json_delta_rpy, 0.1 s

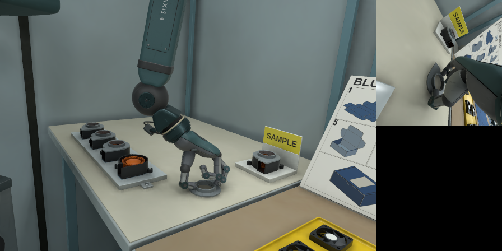R 178 -430 2, -23 -20 -95, 61 -79 2, 26, tips 16 19 106, 16 76 107, 6 43 68. Base. Camera -354 -562 286, 92 31 -24, 33 -94 5

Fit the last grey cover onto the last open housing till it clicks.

{"arm": {"position": {"x": 0.2, "y": -0.2, "z": -0.6}, "rotation": {"roll": -0.8, "pitch": 1.0, "yaw": 1.5}, "grip": 0.25}}
